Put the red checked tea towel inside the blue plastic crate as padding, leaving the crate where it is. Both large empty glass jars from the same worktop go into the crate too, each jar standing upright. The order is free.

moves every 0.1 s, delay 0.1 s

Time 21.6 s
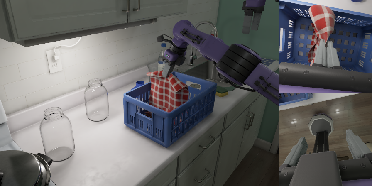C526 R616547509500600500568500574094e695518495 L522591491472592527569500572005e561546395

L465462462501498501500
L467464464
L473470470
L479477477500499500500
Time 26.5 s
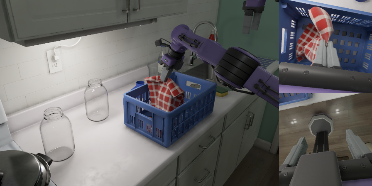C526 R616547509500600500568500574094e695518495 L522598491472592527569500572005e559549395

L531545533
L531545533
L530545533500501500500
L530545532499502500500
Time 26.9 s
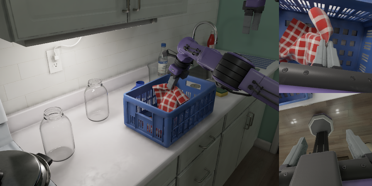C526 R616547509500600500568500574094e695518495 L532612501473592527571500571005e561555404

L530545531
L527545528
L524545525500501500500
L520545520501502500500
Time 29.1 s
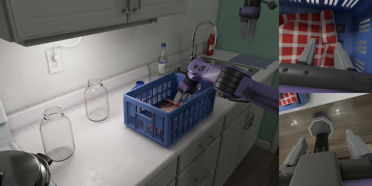C526 R616557517500600500570500572094e696520498 L546634518471590533575499567045e568569418

R501553545500506500500e488496491 L509442477513504510500
R501553546501506501500e484501497 L521446470516504512509
R501554547501506501500e482506503 L531451466517505512500
R501554548501506501500e480510509 L537454463518506513508
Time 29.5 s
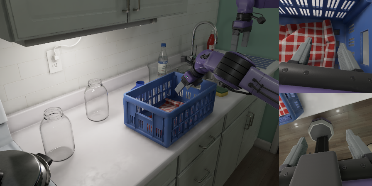C526 R616573531500600499574500567094e693519496 L548616511463580547577498564061e563554406

R500554548500506500500e478514514 L540455462518506513500
R500554548501506500500e477518518 L541455462518506513508
R500555548501506500500e477522521 L541454461518506513500
R500555548501506500500e479527524 L541454461518505513508
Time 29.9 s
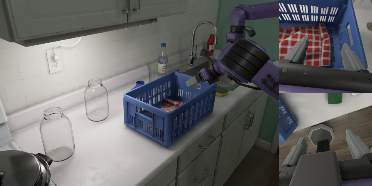C526 R616590546500600499578500562094e686523499 L560602499456563564581498558077e561542389

R500555546501506500500e480530526 L541454461518505513500
R499556543500505500500e481534526 L542454462518505513508e507483463
R498556538501504501500e481534524 L545455468518505513500
R497556533501503501500e482535521 L548458478517505512500
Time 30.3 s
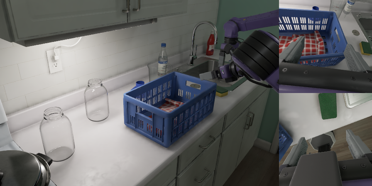C526 R616607560501600499582500557094e679531507 L573588487453543577585498553093e562535376

R496554526e483533517 L548468498513504509500
R495553520e483532514 L546481516508502506500
R495553516e483531512 L538491526
R495551514 L529497527
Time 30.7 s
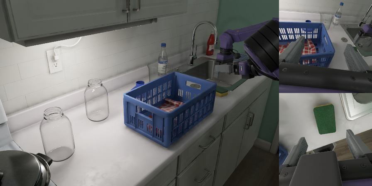C526 R615624568500600500583500555094e674542513 L587578485453528584587500549093e567529376

R495545511 L518499518
R495535508
R497521504
hold
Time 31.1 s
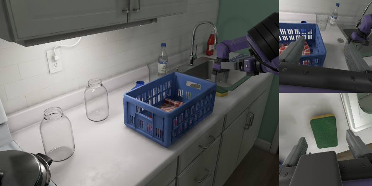C526 R613638572500600500583500555094e669551516 L593578491452527584587500550093e573527385

R499503500500501500500
R500501500
hold
R500500500500500500500
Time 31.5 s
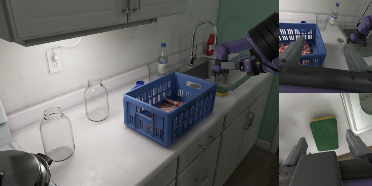C526 R613640572500600500584500555094e668554517 L594578491452527584587500549093e573527385

R499504501
R497512502
R495521504
R494526505
R495526505
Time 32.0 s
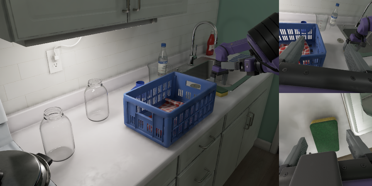C526 R613642572500600500583500555094e667556517 L594578491452527584587500549093e573527385

R497523503
R499517501
hold
hold
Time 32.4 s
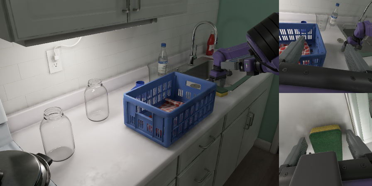C526 R611650574500600500583500555094e665562518 L593578491452527584587500549093e573527385

hold
R500500500500500500460
R500500500500500500460
R500500500500500500471
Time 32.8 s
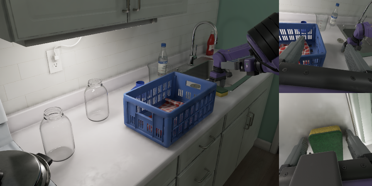C526 R611651574500600500583500555076e665563518 L593578491452527584587500549093e573527385

hold
hold
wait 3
R502488498
R503474496
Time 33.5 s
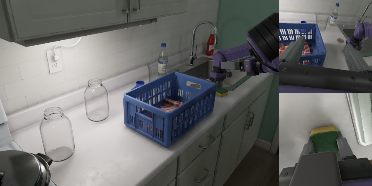C526 R611651574500600500583500555049e665563518 L593578491452527584587500549093e573527385

R505457493
R507445488499501499500
R507437483498502498500 L500500499
R508433478496502497500
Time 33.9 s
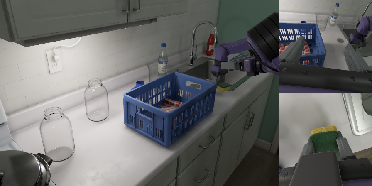C526 R613638571500600500584500555049e668555517 L593578491452527584587500549093e573527385

R507431475495502497500
R507430472494503496500e509462479
R505431470494503496500e506465477
R502432467494503496500
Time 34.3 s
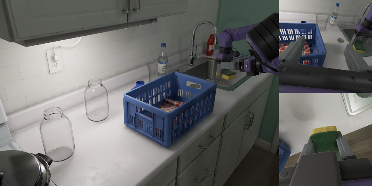C526 R615617564503600495585500552049e672542512 L593578491452527584587500549093e573527385

R494437461495502497500
R486443456496502497500
R476453450496502498500
R467463446
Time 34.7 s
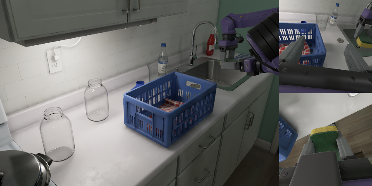C526 R613598552506599490587500550049e673532505 L593578491452527584587500549093e573527385

R460474444498501499500e476490469
R455483443e468494463
R453488444e461498458
R451491444e460503457
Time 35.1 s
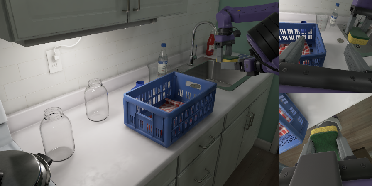C526 R601590535507599488587500549049e668528495 L593578491452527584587500549093e573527385

R453492446e462508460
R457494450e466511465
R465495459e473512472
R473496469e480511480
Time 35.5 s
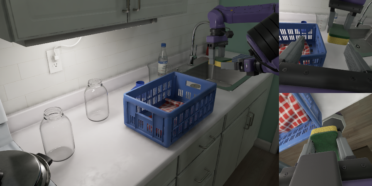C526 R587587519507599488587499549049e656530482 L593578491452527584587500549093e573527385

R483498481
hold
hold
hold
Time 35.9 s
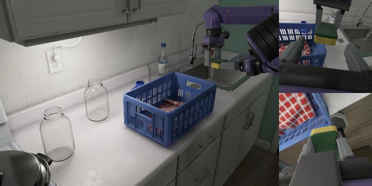C526 R581586512507599488587500549049e650533477 L593578491452527584587500549093e573527385

hold
hold
L495503508
L490506518
L484509528
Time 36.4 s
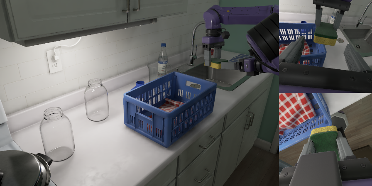C526 R581587512507599488587500549049e650533477 L593578491452527584587500549093e573527386

L481511533
L482510532
L484509528
L487507522
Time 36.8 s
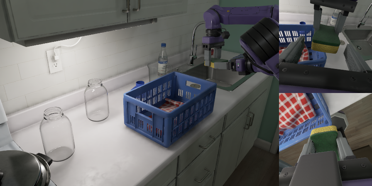C526 R581587513507599488587500549049e650533477 L588581501452527584587500550093e571531391

L490506518
L493504512
hold
hold
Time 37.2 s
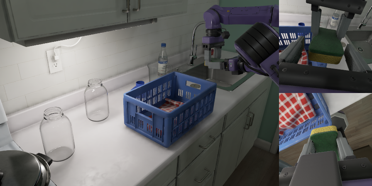C526 R581586512507599488587500549049e650533477 L584583507452527584587500550093e570534396

L500500500500501500460
L500500499500501500460
L500500499500500500463
L500500500
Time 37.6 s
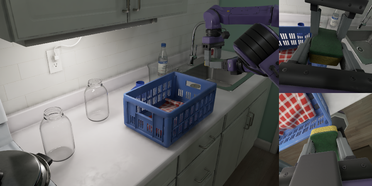C526 R581587512507599488587500549049e650533477 L584583508453527584587500549055e570534396

hold
hold
hold
hold
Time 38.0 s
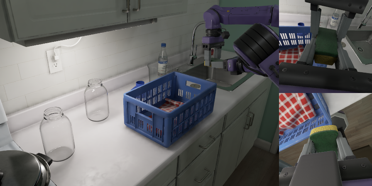C526 R581587513507599488587500549048e650533477 L584583508453527584587500549044e570534396

R500500499500500500540
hold
hold
hold
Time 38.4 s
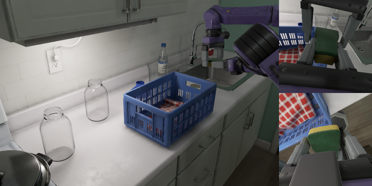C526 R581587512507599488587500549089e650533477 L584583508453527584587500549044e570534396

R500498500
R498488502
R497477505e498507512
R500466512e500509520
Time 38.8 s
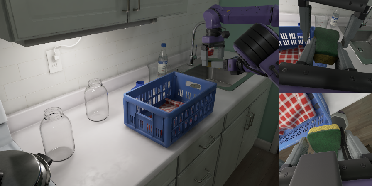C526 R581585513507599488587500549088e650533477 L584583508453527584587500549044e570534396

R508462520e503508524
R523468531e513497521
R537479539
R546489541
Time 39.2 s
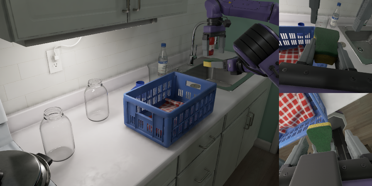C526 R584574519507599488587500549088e651535484 L584583508453527584587500549044e570534396

R547494539
R540496532
R530497525
R518498515
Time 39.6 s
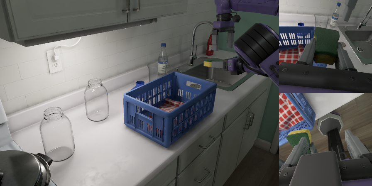C526 R598572531506599488587500549088e660529488 L584583508453527584587500549044e570534396

hold
hold
hold
hold
R500500500 L488500497500499500500
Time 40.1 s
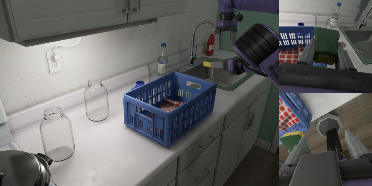C526 R601572533507599488587500549088e663527489 L584583508453527584587500549044e570534396

L474501494501497500500
L455502489501494500500
L441503486501492501500e484506478
L431503484501491501500e483507475
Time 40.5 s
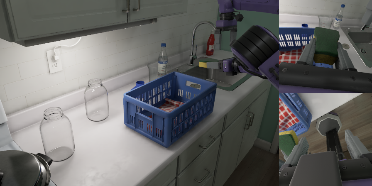C526 R601572534507599488587500549088e663527489 L576584506450527582585500552044e568535393

L427503483501490501500
L425504482502490501500
L425504482502490501500
L425505482501490501500
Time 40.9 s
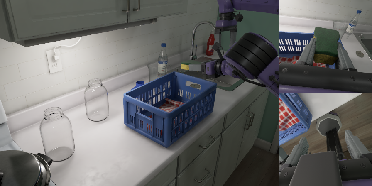C526 R601572533507599488587500549088e663527489 L554585501441525577580500561044e562538386

L425506483501490501500
L425508485501491501500
L425510486501491502500
L425511488501492502500
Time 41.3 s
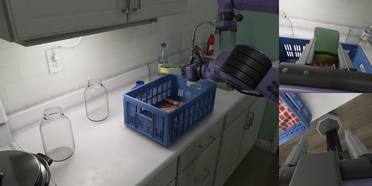C526 R601572533507599488587500549088e663527489 L530587496434524571573500568044e557543379

L425512489501492501500
L426514491501493501500
L426515492501494501500
L427516494501494501500
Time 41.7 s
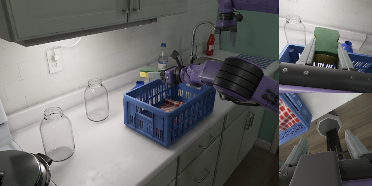C526 R601572533507599488587500549088e663527489 L507590493428522565567500574044e553550378

L429517496501495501500
L435518502501496500500
L444519507501497500500
L457517512
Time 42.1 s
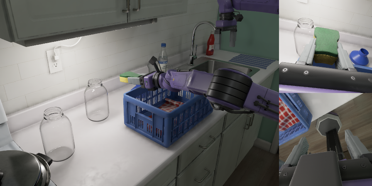C526 R601572533507599488587500549088e663527489 L485596492424521562563500578044e551558381

L469515514
L483510512
hold
L499501503
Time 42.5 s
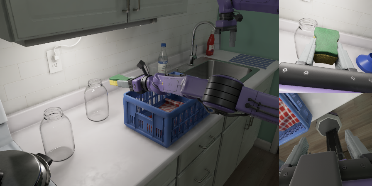C526 R601572534507599488587500549088e663527489 L474601495423521561562500578044e551565389

hold
hold
hold
L492502507499499500500
L485503514498499499500
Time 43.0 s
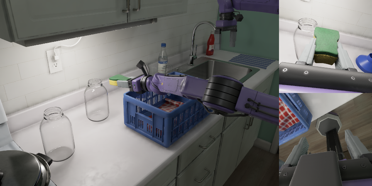C526 R601572533507599488587500549088e663527489 L474601496423521561562500578044e551565390

L479503520
L479502522
L480501520
L483499516
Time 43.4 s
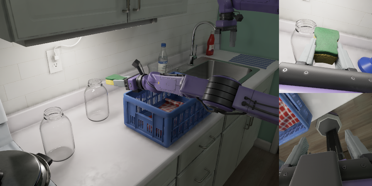C526 R601572534507599488587500549088e663527489 L469602501423523560561500579044e554569398

L485498507
L488498497
L488499489
L489499486
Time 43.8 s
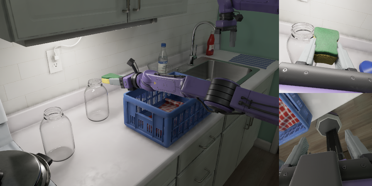C526 R601572534507599488587500549088e663527489 L464602504423523560561500579044e557575406

L492500485
L496500485
L499500486
L500500486
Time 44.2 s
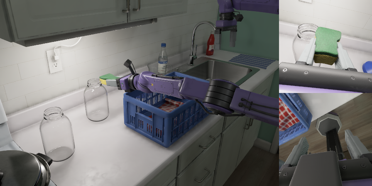C526 R601572533507599488587500549088e663527489 L461602500423522560562500579044e555574403

L500500486
L500499486
L499499486
L498500486
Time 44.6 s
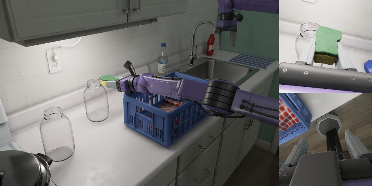C526 R601572534507599488587500549088e663527489 L461602496423522560562500579044e553572397

L498500487
L497500486
L496500487
L497500486
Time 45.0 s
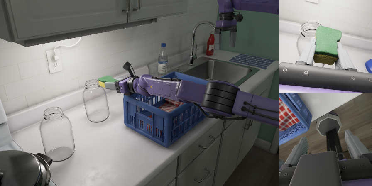C526 R601572534507599488587500549088e663527489 L461602492423522560562500579044e551570392

L507501485
L518500483e495486471
L520500486
hold
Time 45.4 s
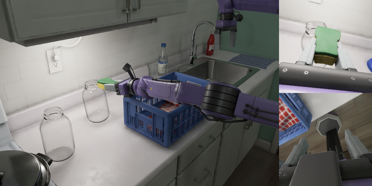C526 R601572534507599488587500549088e663527489 L462602487423522560561500579044e549569386

hold
hold
hold
hold
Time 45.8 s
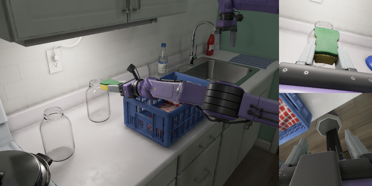C526 R601572533507599488587500549088e663527489 L465601485423522560561500579044e549566382

hold
L507500509
L514500519
L521500531
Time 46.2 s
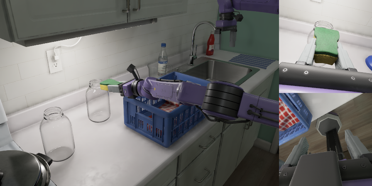C526 R601572533507599488587500549088e663527489 L465602485423522560561500579044e549566383

L522500537
L511500537
L497500532
L486500526
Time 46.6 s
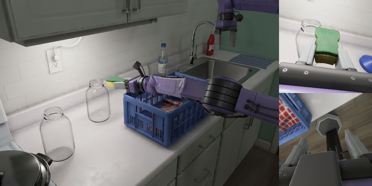C526 R601572534507599488587500549088e663527489 L471602495423522560561500579044e551567391

L482500519
L484499509
L486499498
L488499490
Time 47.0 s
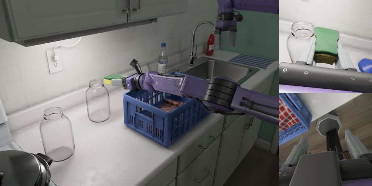C526 R601572534507599488587500549088e663527489 L467602502423523560561500579044e555571401

L489499485
L492499484
L496499485
L499500486
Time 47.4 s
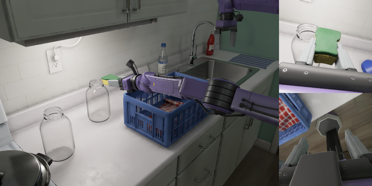C526 R601572533507599488587500549088e663527489 L463602499423522560562500579044e554572399

L500500486
L500500486
L499499486
L498499486
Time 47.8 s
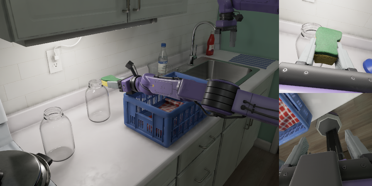C526 R601572534507599488587500549088e663527489 L463602495423522560562500579044e552570394

R500500500 L498500486
L498501487
L497501487
L496500487
